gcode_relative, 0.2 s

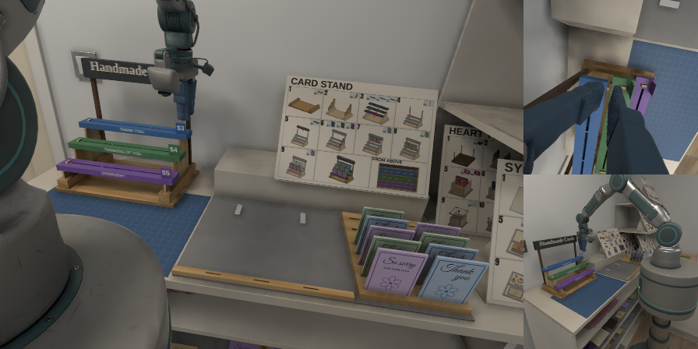R 637 -199 233, 6 -2 -100, -88 47 -6, 11. Base. Camera -216 -193 478, 86 -25 -45, -24 -97 8

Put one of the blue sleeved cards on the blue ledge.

G91 G1 X-26.8 Y-25.8 Z0.0 A0.5 B0.2 C-8.0 S11.0
